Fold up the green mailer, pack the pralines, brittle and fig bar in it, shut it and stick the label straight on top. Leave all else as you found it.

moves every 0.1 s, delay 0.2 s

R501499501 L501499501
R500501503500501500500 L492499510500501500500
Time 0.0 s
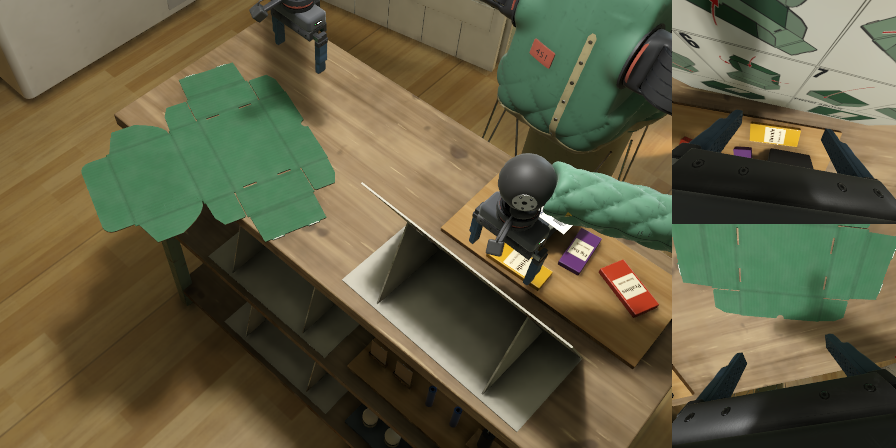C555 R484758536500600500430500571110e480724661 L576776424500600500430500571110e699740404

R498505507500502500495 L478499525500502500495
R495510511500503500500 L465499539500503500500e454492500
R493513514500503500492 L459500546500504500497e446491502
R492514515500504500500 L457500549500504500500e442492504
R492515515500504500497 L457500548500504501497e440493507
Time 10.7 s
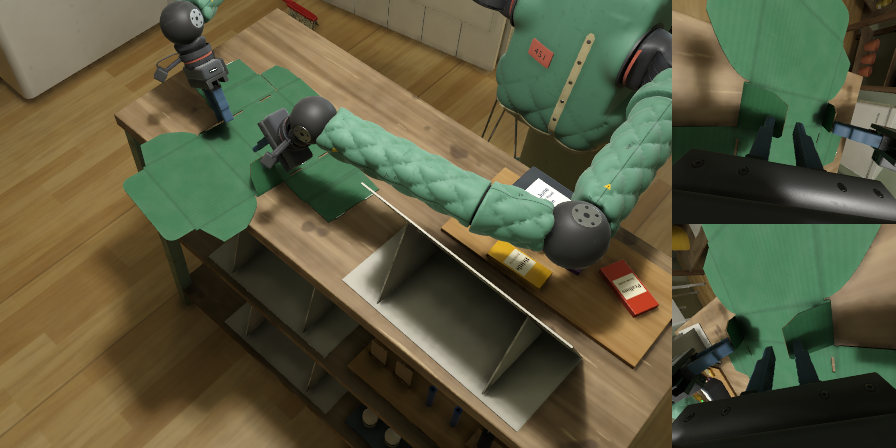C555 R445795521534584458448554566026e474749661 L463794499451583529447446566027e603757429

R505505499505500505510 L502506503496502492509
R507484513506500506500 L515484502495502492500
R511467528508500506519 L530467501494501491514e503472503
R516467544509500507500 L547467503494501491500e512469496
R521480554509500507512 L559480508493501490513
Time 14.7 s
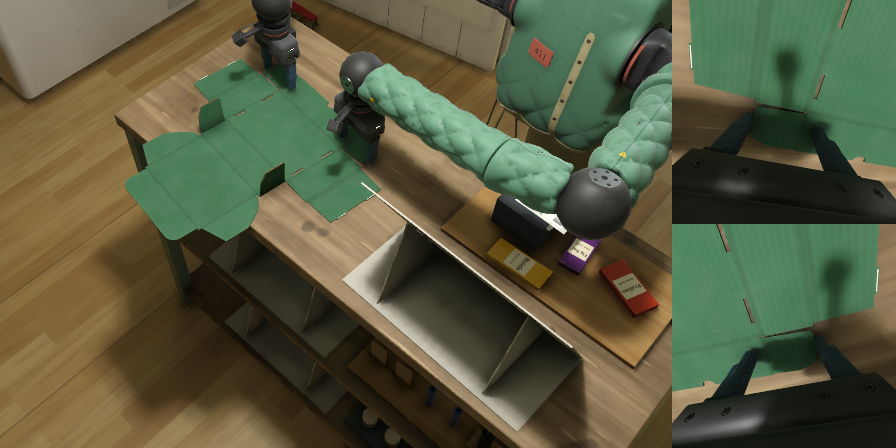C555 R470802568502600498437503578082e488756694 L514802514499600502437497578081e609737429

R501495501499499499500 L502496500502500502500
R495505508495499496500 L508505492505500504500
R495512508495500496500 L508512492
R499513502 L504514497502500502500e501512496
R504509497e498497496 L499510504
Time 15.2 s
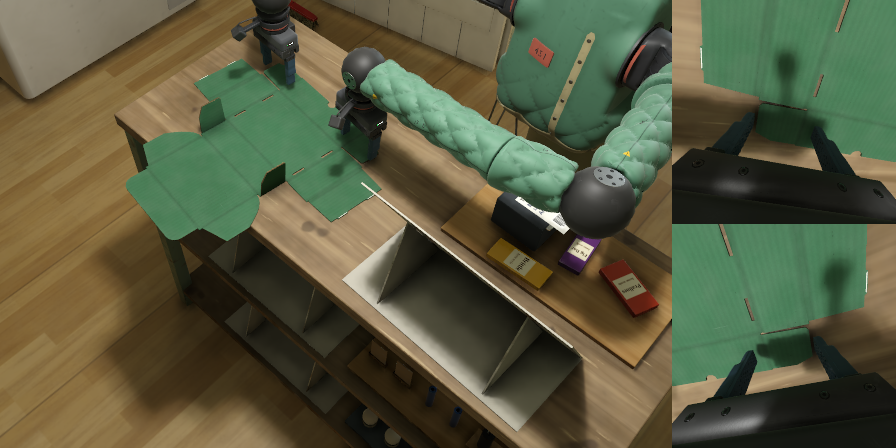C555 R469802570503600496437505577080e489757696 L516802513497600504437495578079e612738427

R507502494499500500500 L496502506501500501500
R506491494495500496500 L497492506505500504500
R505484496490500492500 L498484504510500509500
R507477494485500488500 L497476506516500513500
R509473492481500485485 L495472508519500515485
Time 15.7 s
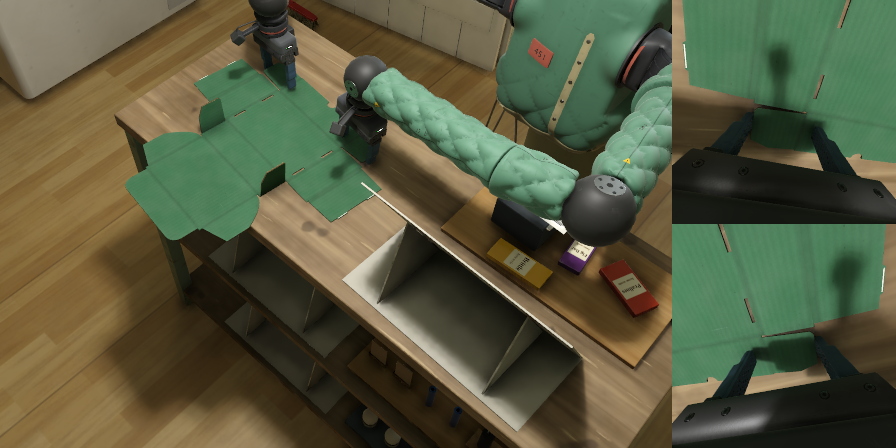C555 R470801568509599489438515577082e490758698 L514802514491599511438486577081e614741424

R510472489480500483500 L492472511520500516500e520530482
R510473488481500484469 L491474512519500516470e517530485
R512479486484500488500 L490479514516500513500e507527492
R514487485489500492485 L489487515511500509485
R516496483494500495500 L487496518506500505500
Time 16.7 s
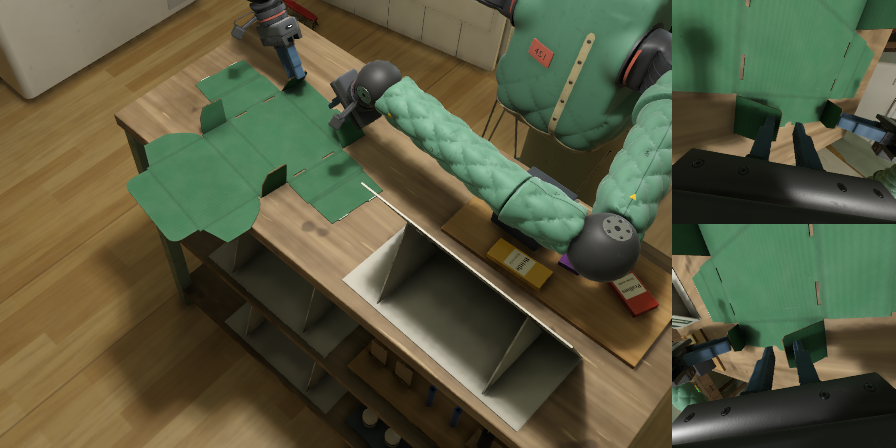C555 R483793553535583457447555565027e491760699 L502793529465583543448445565026e614757421

R506516494506500505500 L497516506493499495500e481494514
R502507497505500505509 L499506501494499495519
R489485499506500506500 L497487490492500494500
R475468500508500507522 L493473479490500492540
R459468503509500507500e491479480 L481471474488500491525
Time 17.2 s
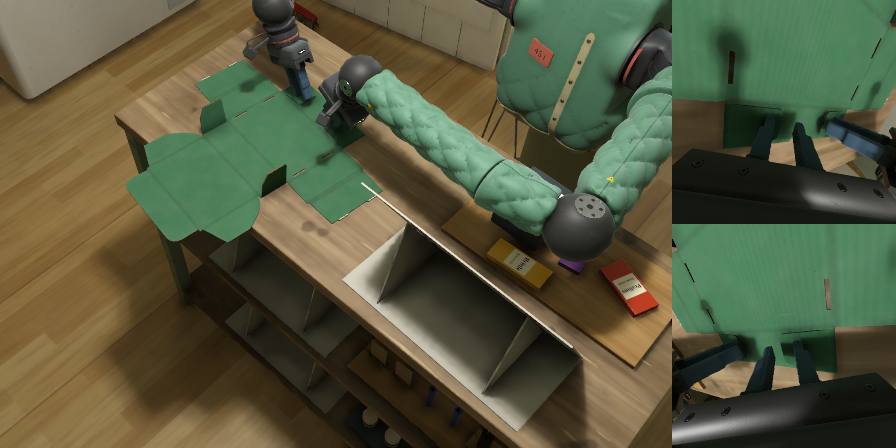C555 R483799550526591467443542570036e487756693 L499799531475591531442460571045e606751428

R448479509509500507512e492483481 L470483473487500489528
R441492515509500508500e494489486 L462499477486500489500
R442502521510500508512e494495487 L462511481486500490519
R448510528510500508500e497500494 L473522487488500491500
R453514532509500508507e499504500 L485526491490500493500
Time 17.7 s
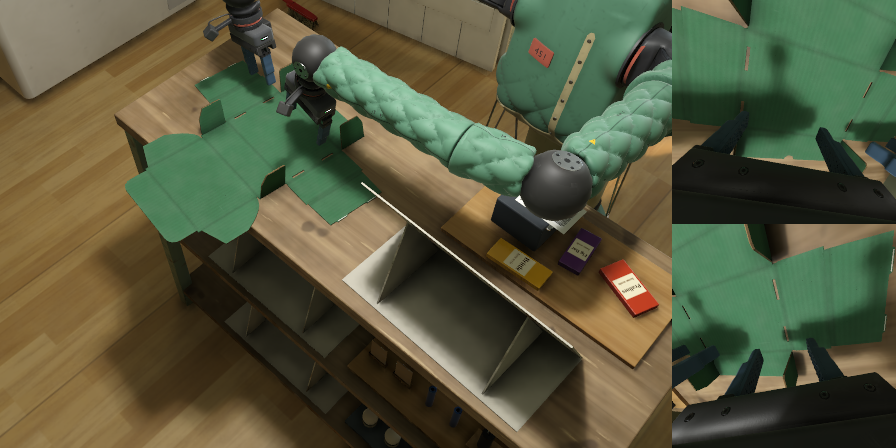C555 R456791556514598483439522576073e484749686 L483794518493599509437488577110e593739443

R464515531508500508500e500506502 L495522496494500496500
R474513526506500506500e500504501 L500514499
R487507515e499504499 L501509499
L501508500
R501499501501500501500 L501507500
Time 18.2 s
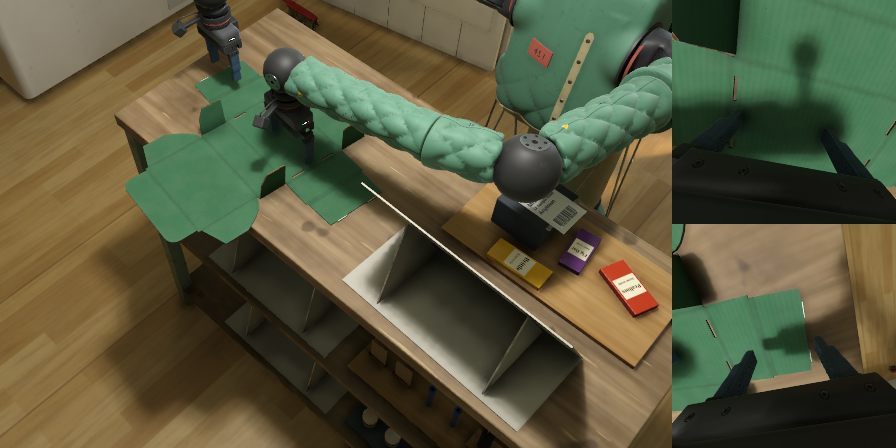C555 R438798569504600495437507577080e485751688 L479805515500600500437500577110e587741449

R501499500 L501509501
hold
L501509501
hold
hold
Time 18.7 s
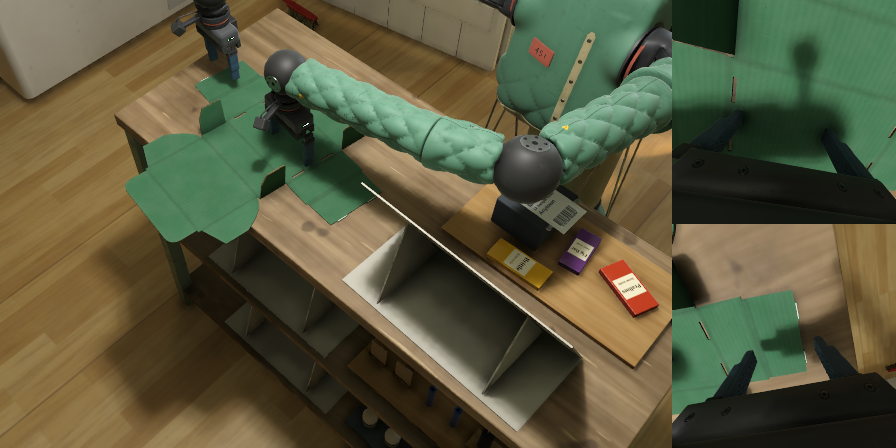C555 R438798570504600496437506577080e485751688 L479805515500600500437500577110e586741449

R502506499
R503514498
R503515498
R502510498
R502507498
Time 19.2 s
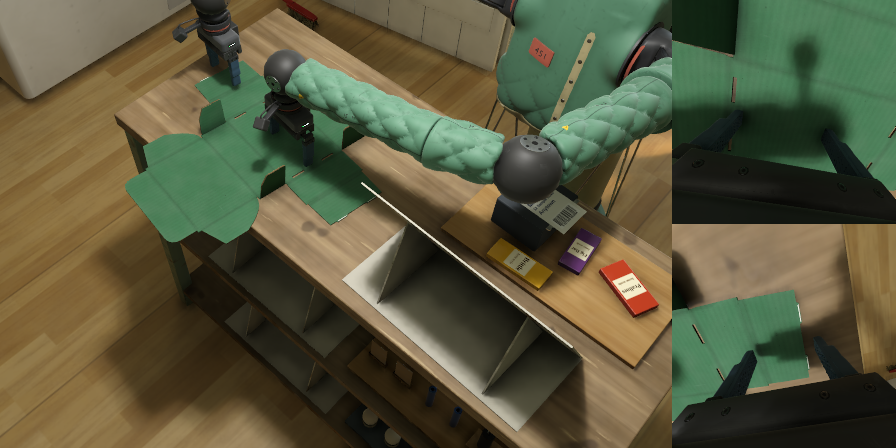C555 R438803569504600496437506577080e485752688 L479805515500600500437500577110e586741449

R503504497
R505502496
R506502494
R507501493
R506500494
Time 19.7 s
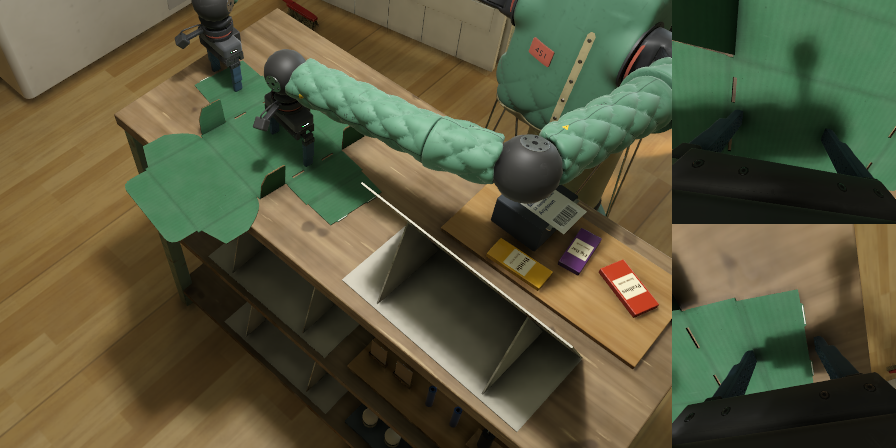C555 R439805568503600497437504578081e484752687 L479805515500600500437500577110e586742449

R505497496
R503493498
R503488498499500500500
R504484497
R506481494501500501500e497491492
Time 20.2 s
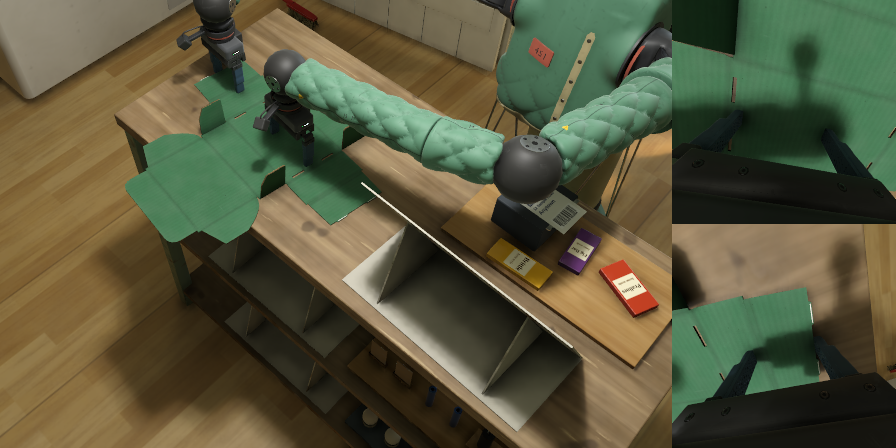C555 R440803567503600497437504578081e484752686 L479805515500600500437500577110e586741449

R508479492501500501500e496488488
R510479489e496488488
R511482487500500500463
R509491490501500501500
R506502494501499501460
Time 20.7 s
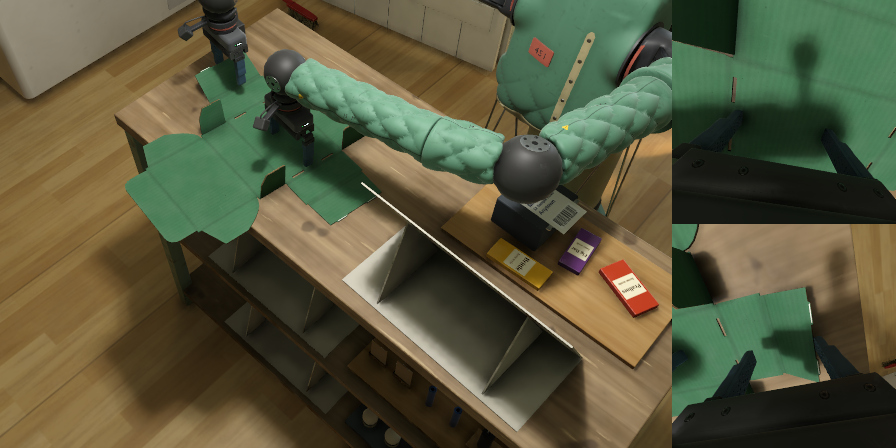C555 R443794563501600499438501578081e483746683 L479805515500600500437500577110e586741449

R505514496499499499460
R506524495498499498460
R505529496498500497468
hold
R501501500498500499500
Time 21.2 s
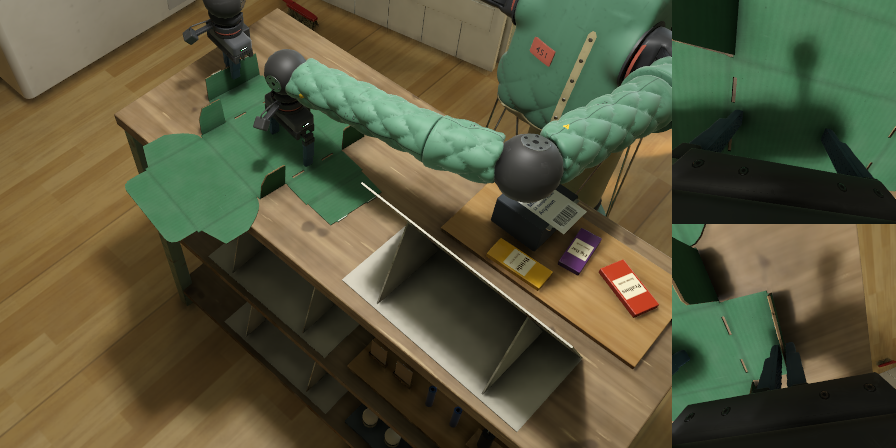C555 R444797562499600502437498578003e482747681 L479805515500600500437500577109e586742449

R502499500
R502490498
R504480497
R507472493
R510469489
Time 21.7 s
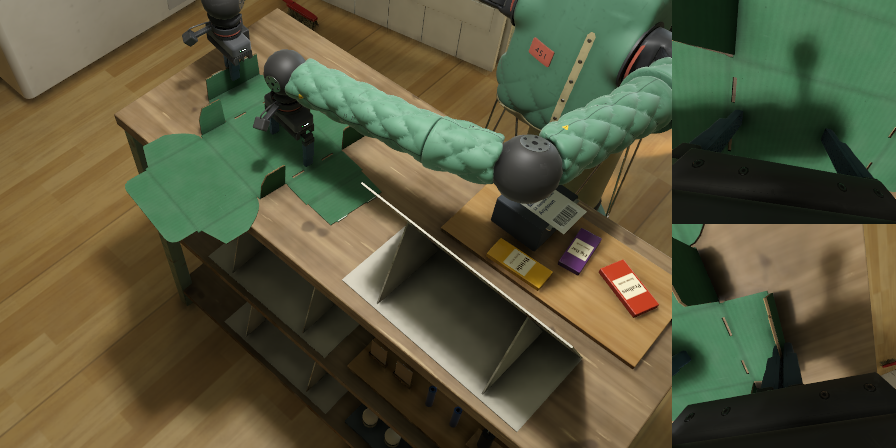C555 R444794561500600501437499578002e482746681 L479805515500600500437500577109e586741449

R514472485e497485486
R514479485
R506494494
R496510507498500499514
R492519512
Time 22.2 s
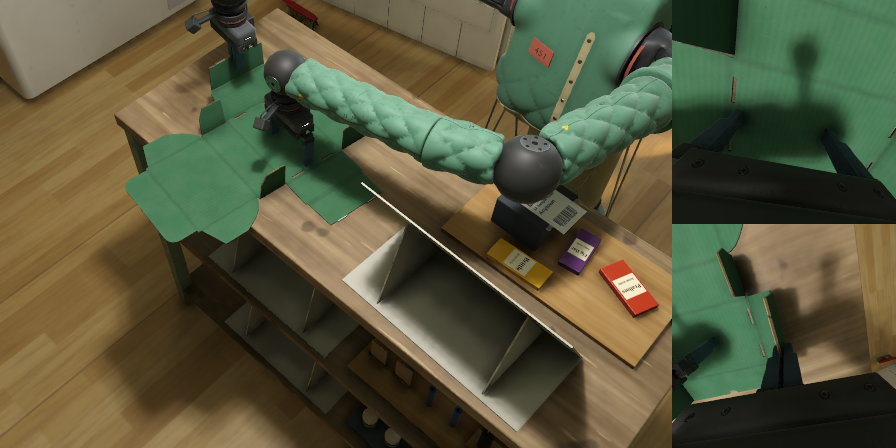C555 R448783557499600502437498578002e482740677 L479805515500600500437500577109e586741449

R495519508497500499539
R504511497495500496500
R513502485492500494518
R517499480488500491500
R515501483485500488500e500508503
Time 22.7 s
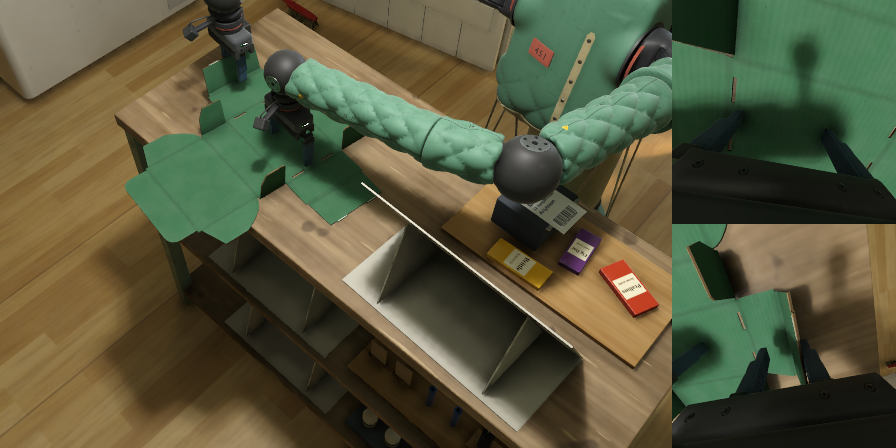C555 R448791557504600494438507578055e482746680 L479805515500600500437500577110e586741449

R512505487485500488497
R509510490486500489494
R508514493489500491500
R506516494493500494500
R506514495496500497500
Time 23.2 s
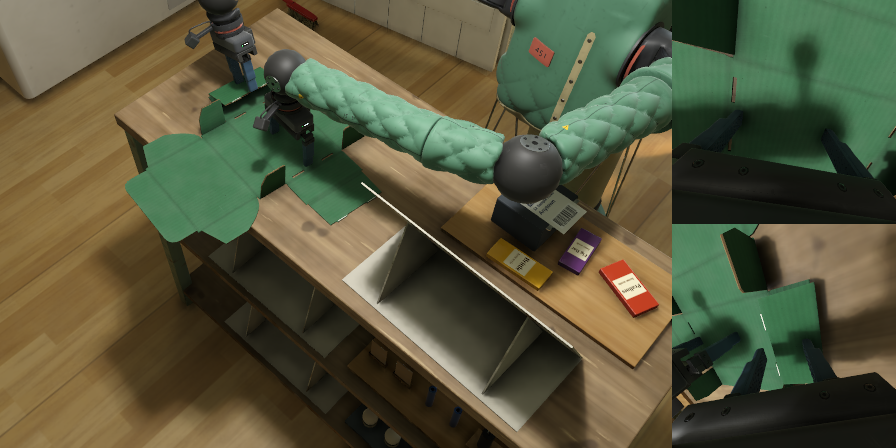C555 R453795551523593471442537573050e483751685 L479805515500600500437500577110e586741449

R505506495
R508488492502500501500
R512471487504500503503e494481482
R513467485505500504500e494478480
R512473486506500505526e493481477 L502507500
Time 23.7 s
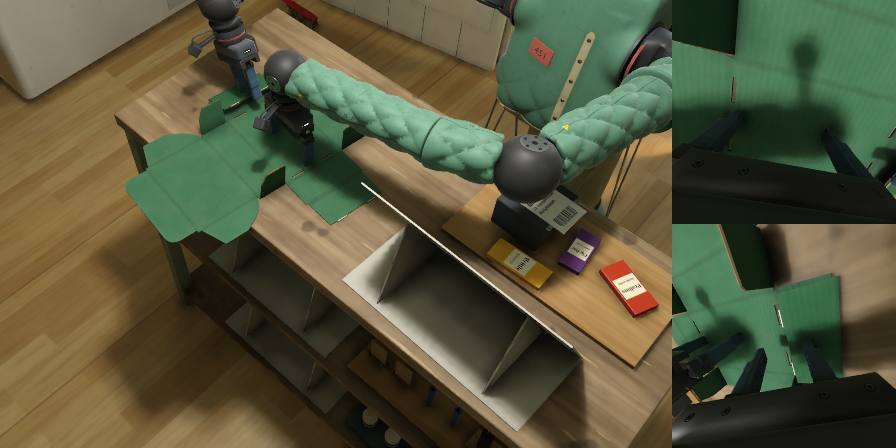C555 R456794547523593471442537573050e482750682 L479805515500600500437500577110e586741449

R513490483509500507500 L507493494
R515505478512500510522 L514479486500500500491e510492491
R517517473513499511500 L525477474501500501500e522491479
R516523474511500509514 L534486465502501502483e531499469
R514527480509500508500 L538494460e535505466
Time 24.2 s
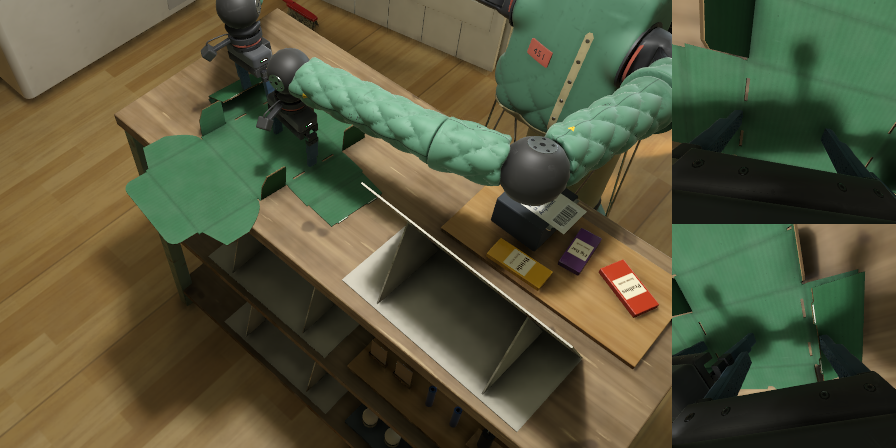C555 R463792536509599489438514577096e478738667 L484799509500600500437500577110e593738443

R511526486507500506500 L538497459502500501492e538507466
R506519494504500503500 L536499461502500501500e537508469
R503513498 L535499462502500501495e538508471
R502510500 L531498468e532508477
R502509500 L524498474501500500500e525507483
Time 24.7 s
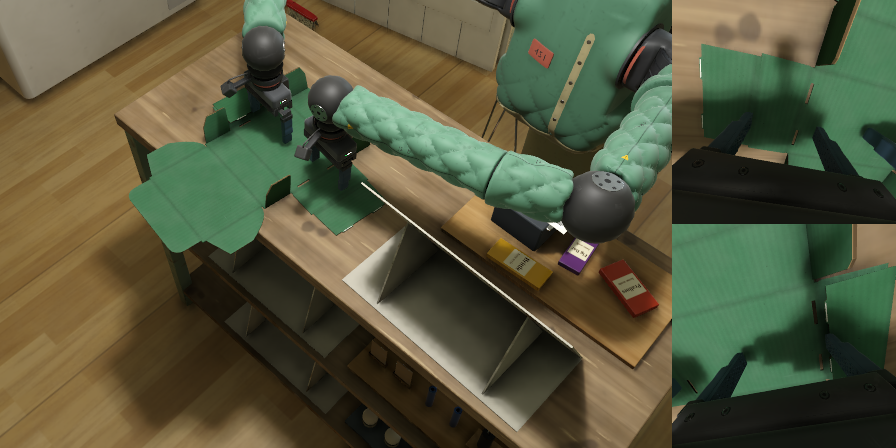C555 R467803529500600501438499578110e475735655 L503798488497600504437495578079e615738425

R501508500 L513499487
R502510500 L505499496500500500500
R502510499 L500500500
R502510499
hold
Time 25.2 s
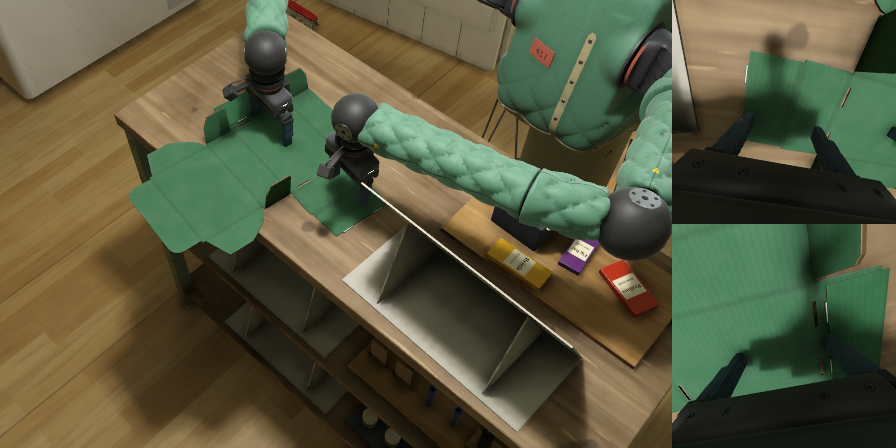C555 R467805529499600501437498578110e475736654 L509798481496600505437494578079e623739420

hold
R502505498503500502496
R503502497507501506482
R504502498506501505500
R502503503504501503486
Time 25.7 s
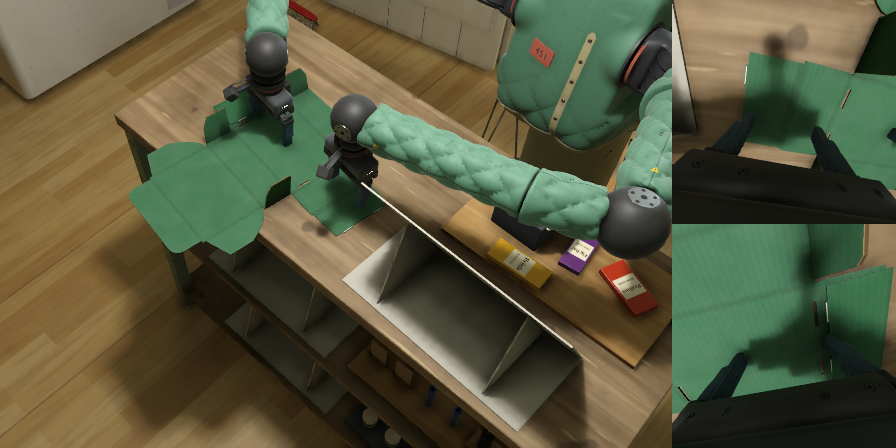C555 R468804528495600506438492578092e474734650 L509798481496600505437494578079e623739420

R502504506
R501505509502500501496
R500506511500499500500
R498507512499499499500 L502498500
R498508511498500497500
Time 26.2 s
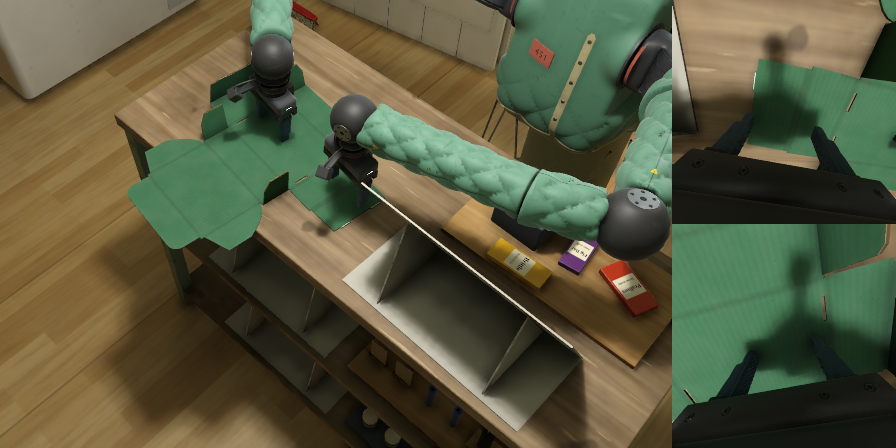C555 R468804530494600506438492578075e475734653 L509798481496600505437494578079e623739420

R498509508497500497500
R499510505498500498500
R500510504500500499500
hold
hold
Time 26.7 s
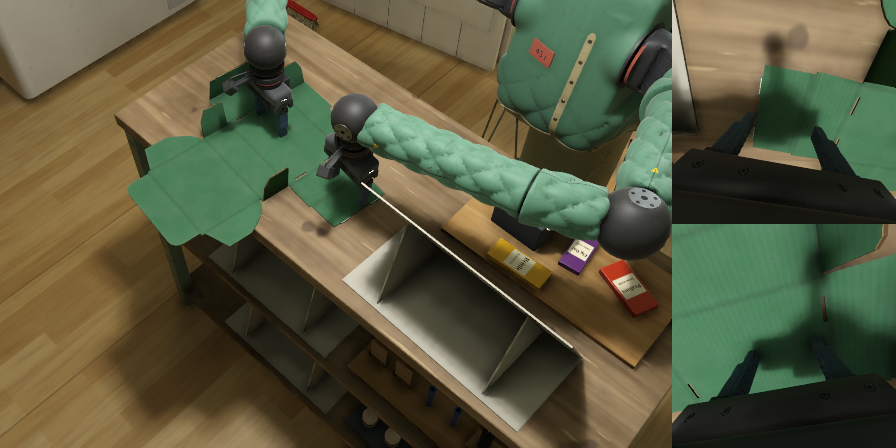C555 R467805533500600499438500579073e475738659 L509798481496600505437494578079e623739420

hold
L504507498
L507514496500499500500
L505514496
L502511499
L500508502
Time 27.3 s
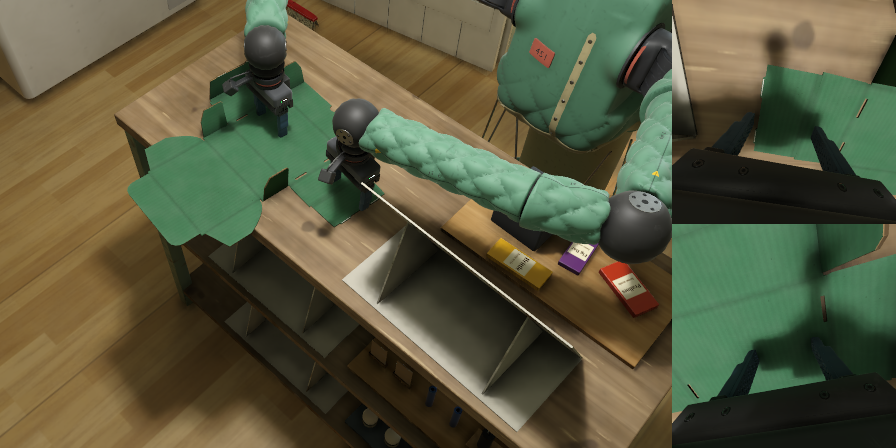C555 R467805533499600500438500579073e475738659 L511802480496600505437494577079e624742418

L499505503
L497502504
L496502506
L496501506
L496499506
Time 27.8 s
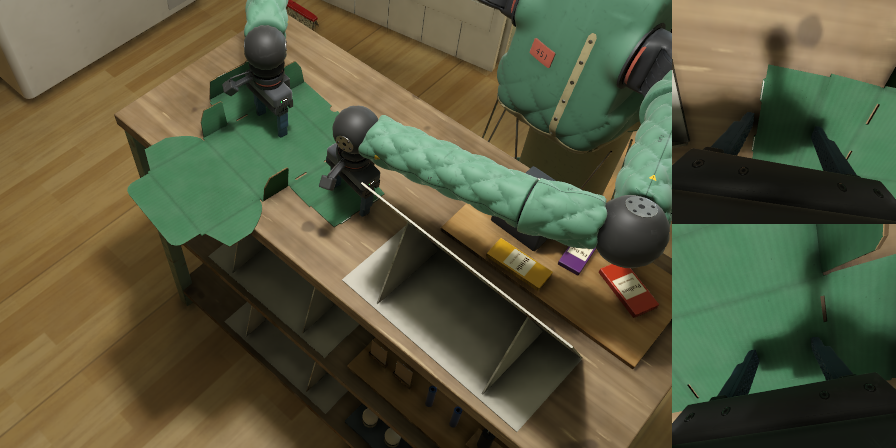C555 R467805533499600499438500579073e475738659 L510805480497600504436495577081e622743419

L498497504
L498493504
L499488503
L498484504500500500500e495492505
Re498501493 L496482506499500500500
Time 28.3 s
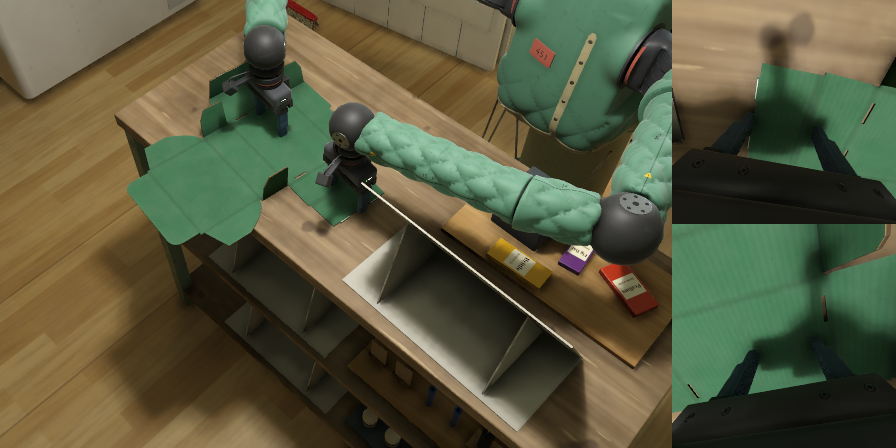C555 R467805533500600500438500579074e475738659 L509804482497600504437496577081e621742420

L494480509499501500500
L492480512500501500500
L491482513500500500463
L493492510500500500500
L497503506500500500460
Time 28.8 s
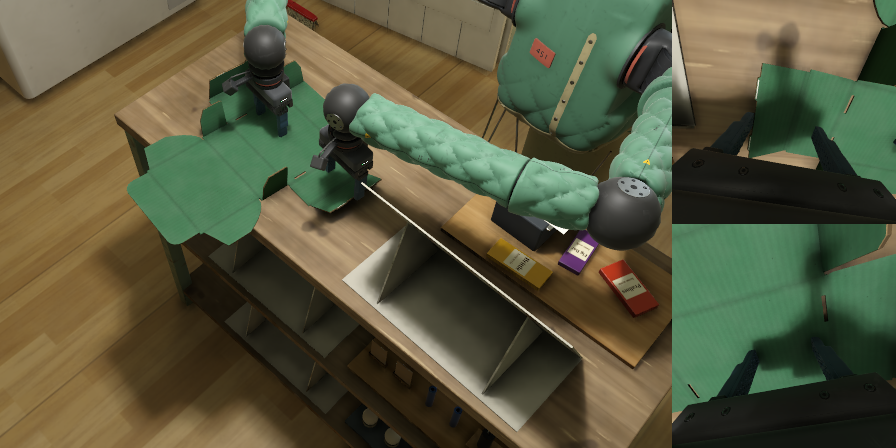C555 R467805533500600500438500579074e476738659 L506794485500600501437499577081e617735425

R501499499 L502499499500500500460
L504493495500500501468
hold
hold
hold
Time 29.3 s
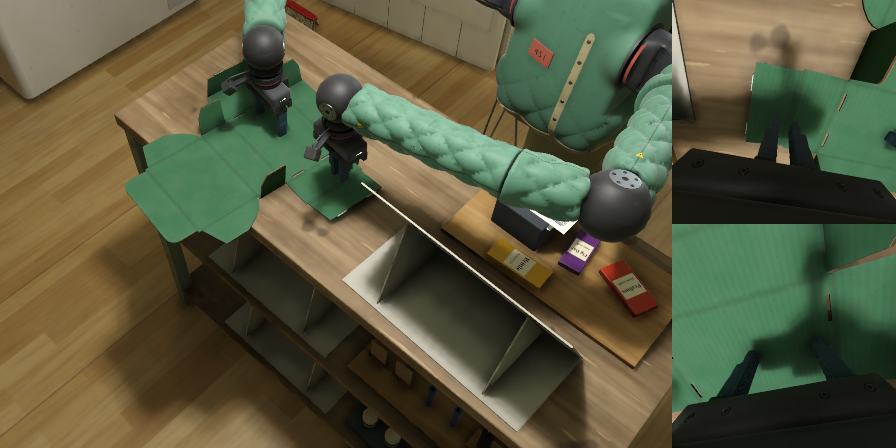C555 R467805533500600500438500579074e476737659 L505793486500600500437500577011e616735425

R501501500 L505501497502500501520
R501504500 L507504494504500503539
R501506499 L508505492504500504500
R501508499 L508505492504500504540
R501510500 L507506492504500503529
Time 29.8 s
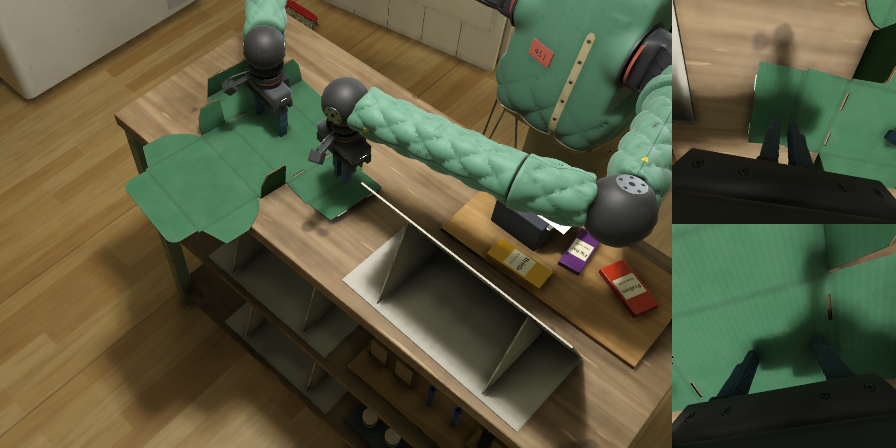C555 R467805533500600500438500579074e476738659 L507794484497600504437495577030e621737421

L507507492504500503500
L505512495503500502500
L503517497503500502500e502513496
L500516500e499511498
L499509502e496509500
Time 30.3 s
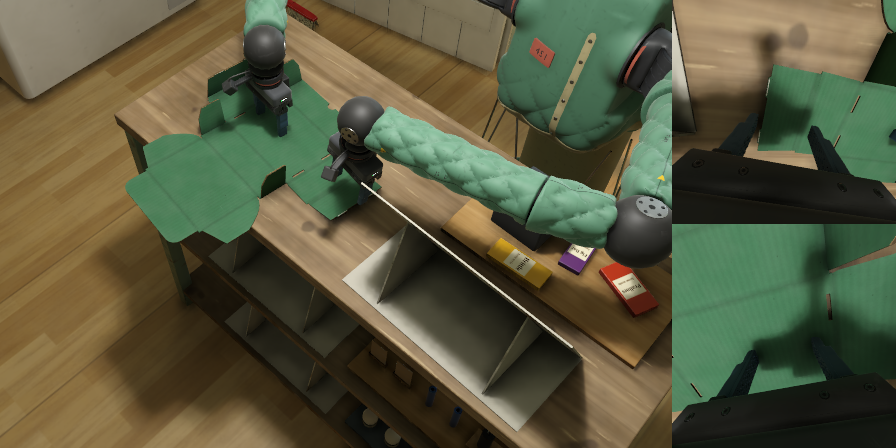C555 R467805533500600500438500579074e475738659 L510799481492599510437487577070e627744417

L498504505
L496500506
L496495505503500502500
L497489504506500505500
L497485506506500505500
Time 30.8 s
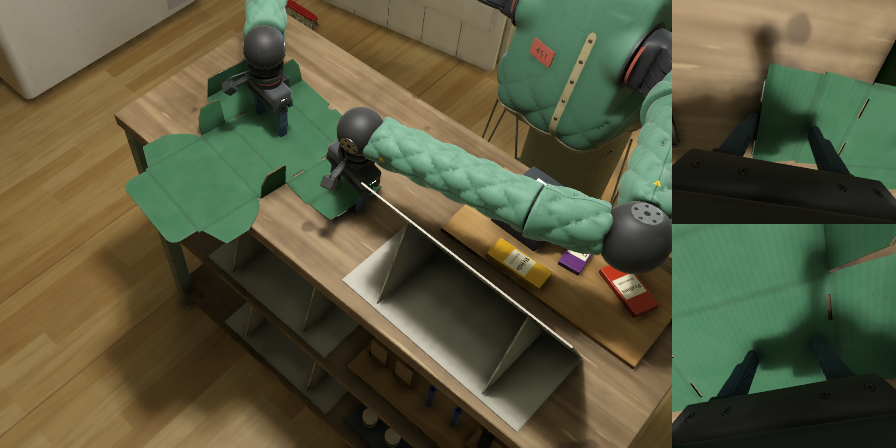C555 R467805533500600500438500579074e475738659 L509803483491599511437486577072e626746417

L494483508504500503500
L491485512499500499500
L490487514493500495473
L492491512489500492500e469476524
L496496507487500490460
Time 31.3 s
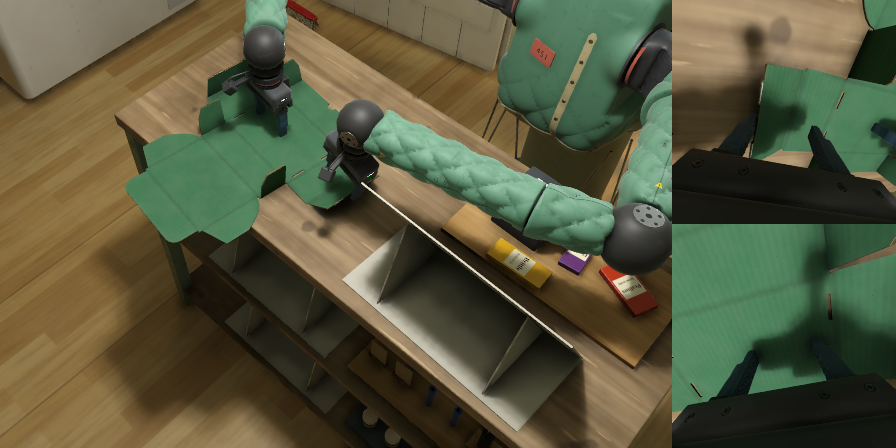C555 R467805533500600500438500579074e475738659 L505796486489598515438481576071e621743420

L499504502491500493460
L501510501496500497460
L502509499499500500469
L501509500
L500507501501500500500
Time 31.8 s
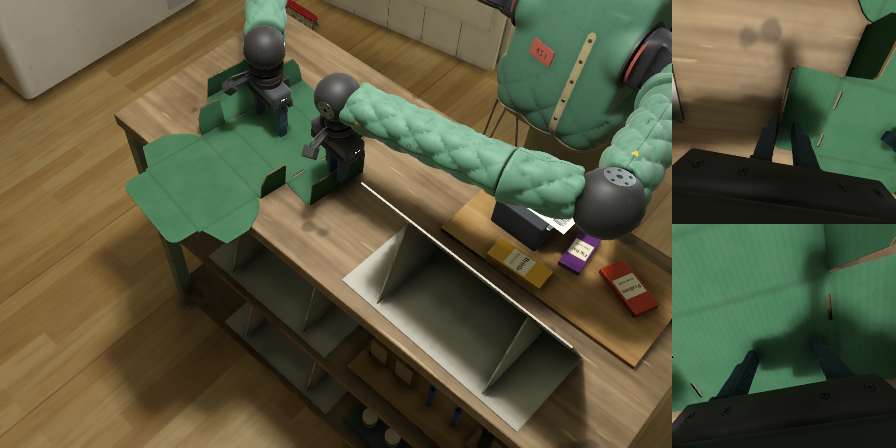C555 R467805533500600500438500579074e475738659 L504795488500600499437501577003e614736427

L499506502
L498497503
L497486505
L494476508
L491472513e491492509
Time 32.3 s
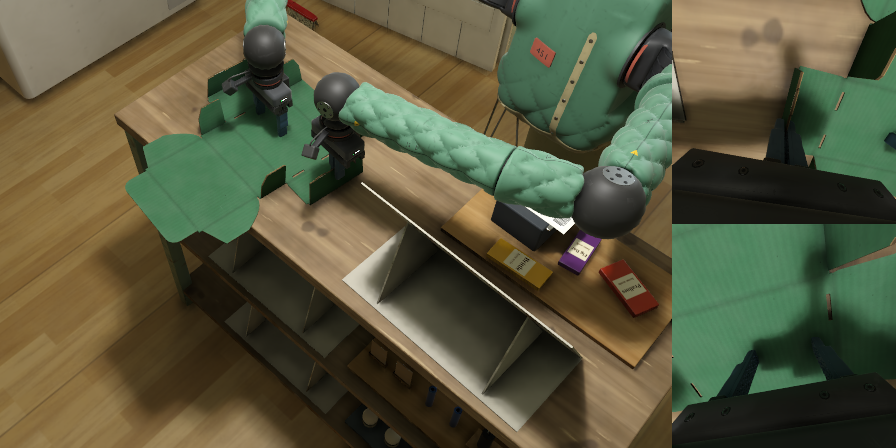C555 R467805533500600500438500579074e475738659 L504795488501600498437502577002e612734428

L488475517e487492512
L487481518e488497510
L495498507e497507500
L505513496503500503513e507515489
L509523490e510520485
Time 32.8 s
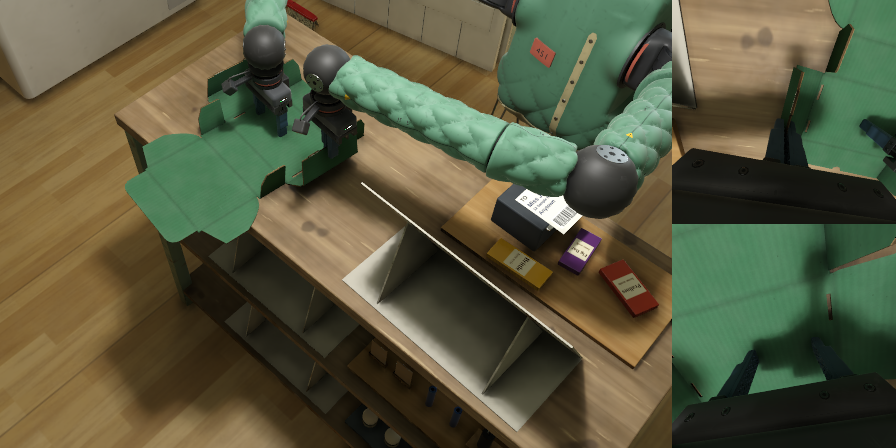C555 R467805533500600500438500579074e475738659 L500782493503600497437504577003e608728433

L507523492504500503531e509520486
L499512504506500505500
L489503515508500507518
L486500519512500510500
L487501517515500512500
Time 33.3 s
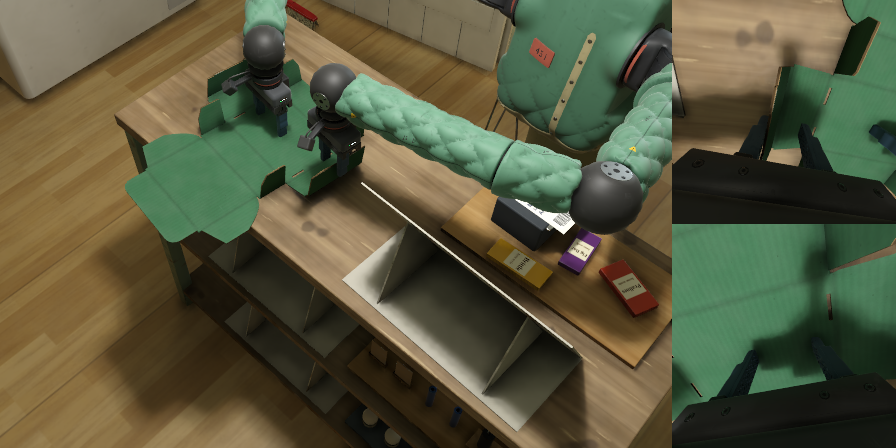C555 R467805533500600500438500579074e475738659 L501791492497600504437495578052e611736428

L491506512515500512497
L493511510514500512494e509532487
L495515507510499509500e507528490
L496516506507500506500e502527494
L497514505e498520498
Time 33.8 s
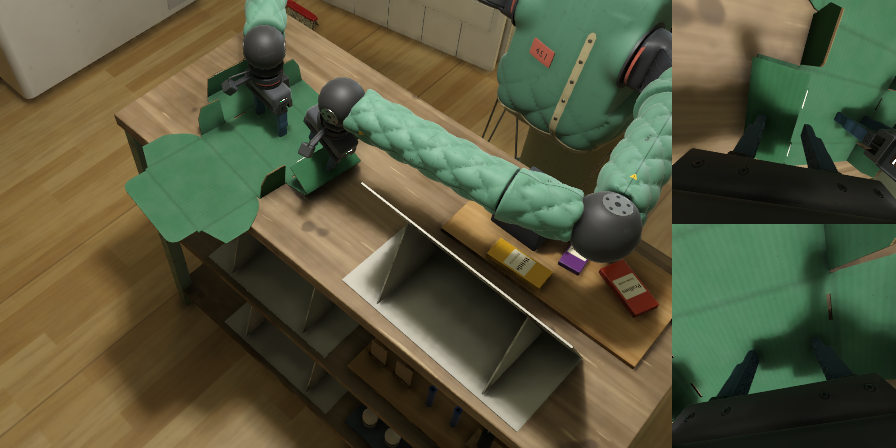C555 R467805533500600500438500579074e475738659 L495794499478594527441465573050e616750421

L498507505
L494489509499500499500
L490472513497500497503
L489467514495500496500
L493472513494501496519e478475521
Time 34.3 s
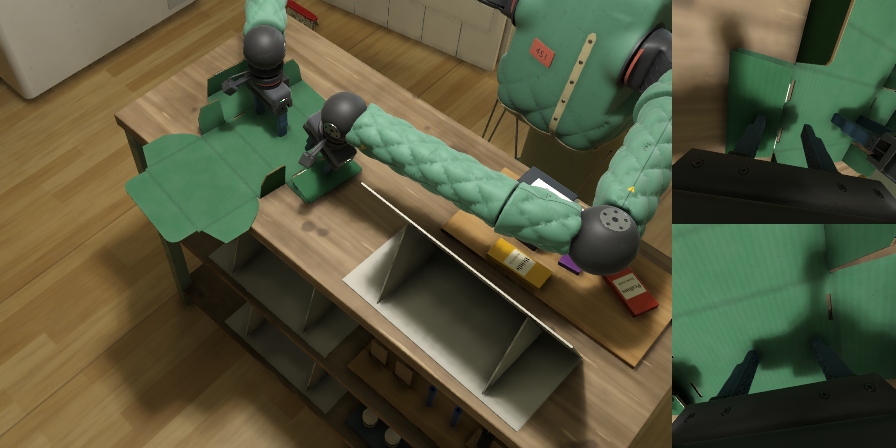C555 R467805533500600500438500579074e475738659 L492795503476592530442462572050e612750424

L501473508492507496500e483474519
L510472503490515496508
L516480502489525498500
L518490503490533500508
L518497506491537500500e495500504
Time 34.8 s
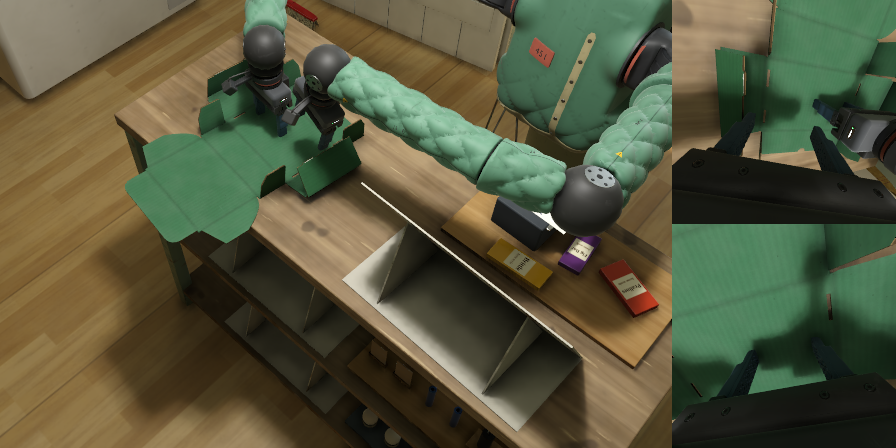C555 R467805533500600500438500579074e475738659 L492780508487597518452478585077e606737432

L517499507491537500505
L516499508492532501500
L515500508494527501506
L513500507495524500500
L512500507494523500506e495500504
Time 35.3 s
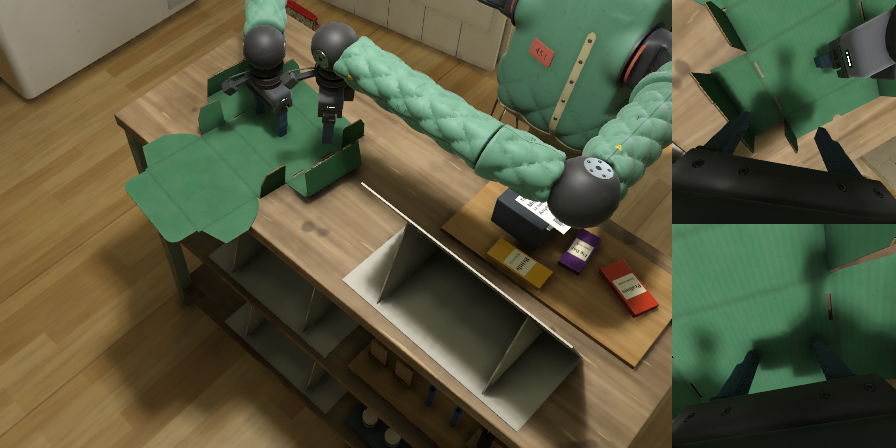C555 R467805533500600500438500579074e475738659 L500779511494599508513493599096e605736432

L513500508493526501500e496498504
L514500508493528501500e496500503
L509500505496518500500e496503502
Le496504502
hold
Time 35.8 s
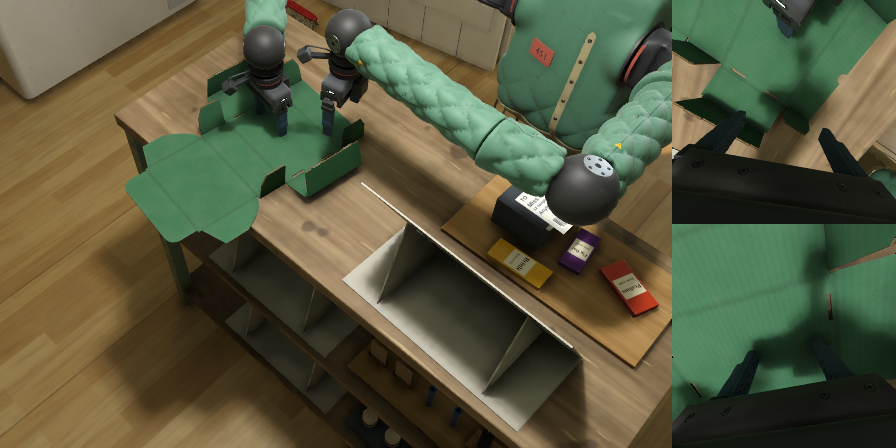C555 R467805533500600500438500579074e475738659 L507780515495600499557504582102e605735433

L501499500
L502499501500502500507
L507500504497514500500
L511501507494524501500
L509500506496518501500e498500502
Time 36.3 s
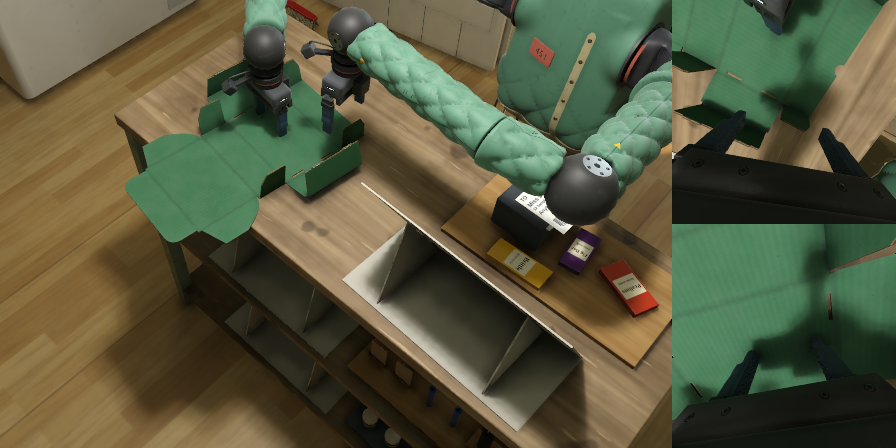C555 R467805533500600500438500579074e475738659 L507780516495600499562504579109e604736433

L505499502498507500500
hold
L501499500500500500500
hold
hold
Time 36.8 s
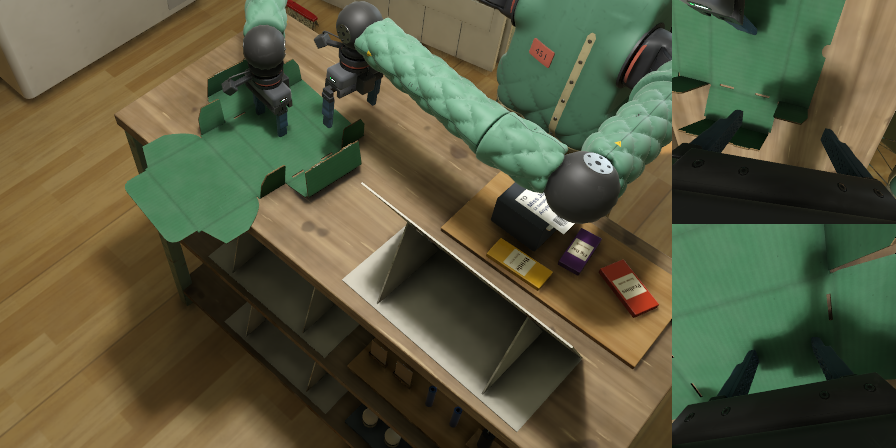C555 R467805533500600500438500579074e475738659 L510781518493600494577509563109e604734434

L500519498
L499539497500501500500
L499542497
L499530498e496518498
L497511497e497507500
L494490494
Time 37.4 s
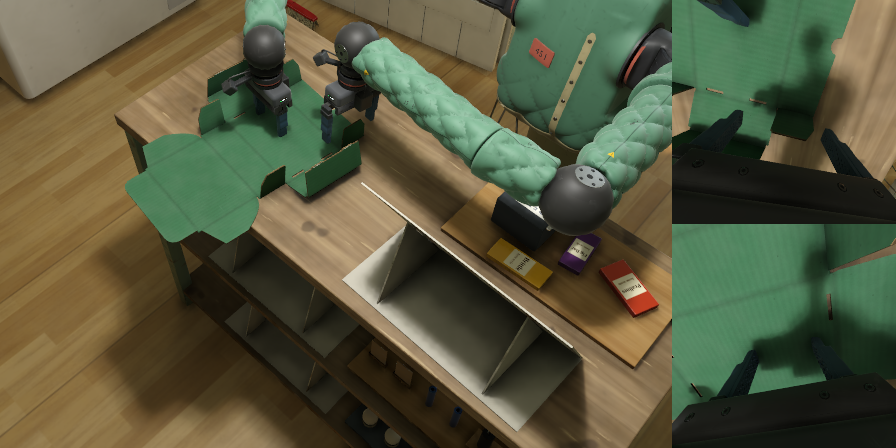C555 R467805533500600500438500579074e475738659 L509795517494600495578508562109e603743432

L491479491500500501500
L488478489499500502500
L485480486498500502500
L482482484498500503500
R502511500 L480487483498499504500
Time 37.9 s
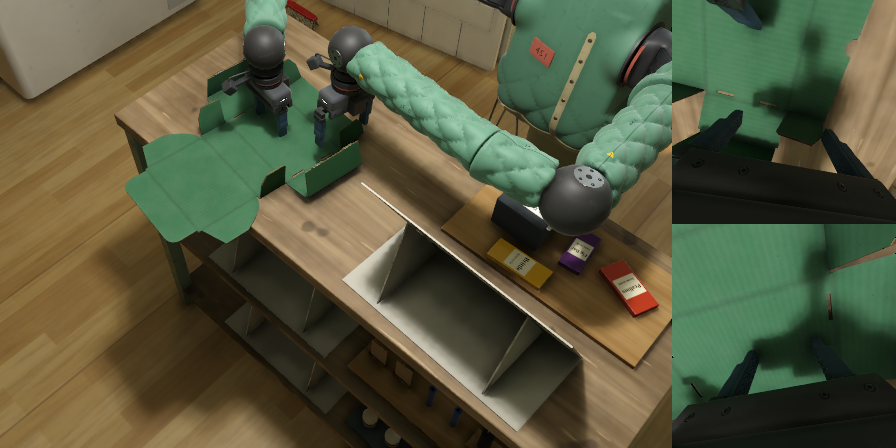C555 R467805533500600500439500579074e475738658 L505789513492600494578510562110e603740433

L480491482497500504500e496495505
R502511500500500500500 L479496482497500503500
L480500483
L482504484498500502500
L485506486498500503500
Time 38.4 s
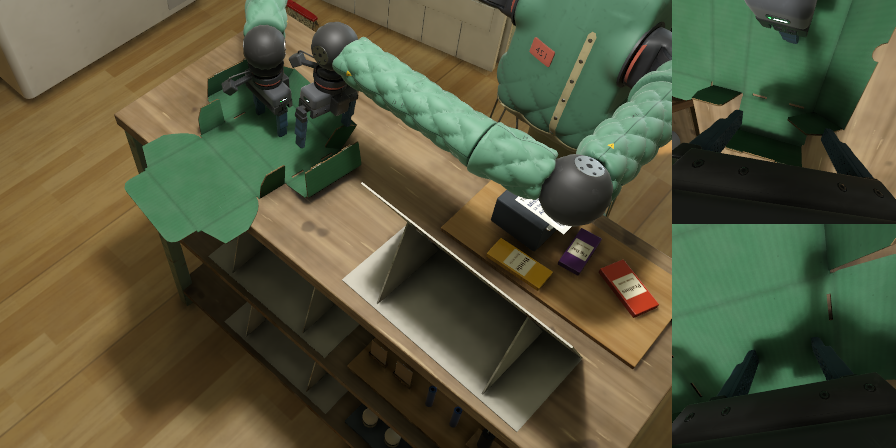C555 R467805533499600500439500579074e475738659 L494784504489599491577514562109e601738435

L488507489498500503500
L491507492497500503500
L495506495
L497502497
L495489495500500501500
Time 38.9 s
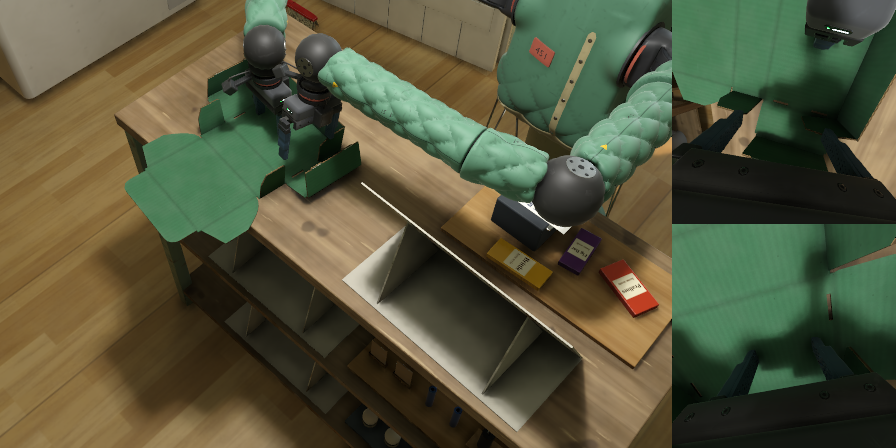C555 R467805533500600500439500579074e475738659 L487786499487599489577517562109e600739436

L490476490502500499500e494492508
L480481482507500492500
L472498477511500486500
L475521480511500486500
L484535486508500491500
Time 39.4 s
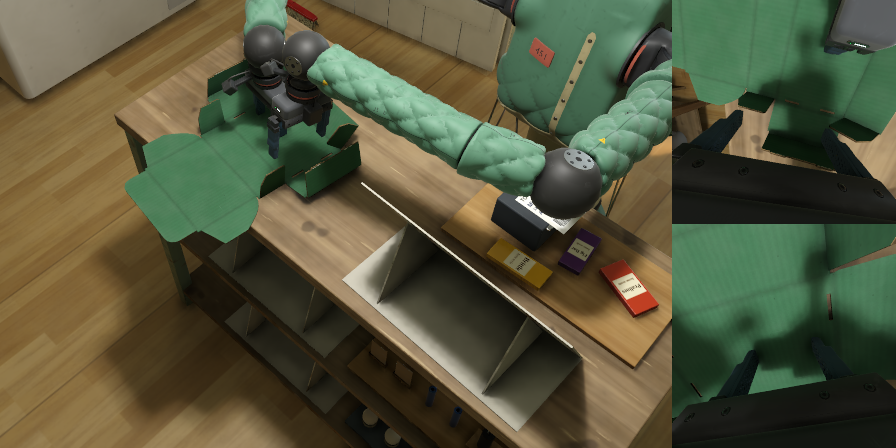C555 R467805533499600500439500579074e475738659 L480780493495600496578506563109e594740441

L494539493e488526505
L500536498e494520501
L505514504500500500500
L509492506
L512479509
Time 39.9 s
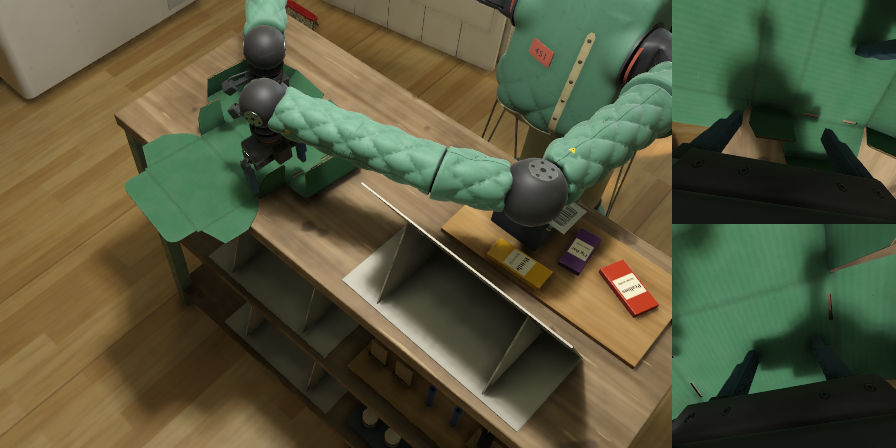C555 R467805533500600500439500579074e475738659 L474797488507600506578491562109e590751443

L515478511501500499500
L517480514502500498500
L520483517502500497500
L522487518503500496500e501497500
L522491518504500495500
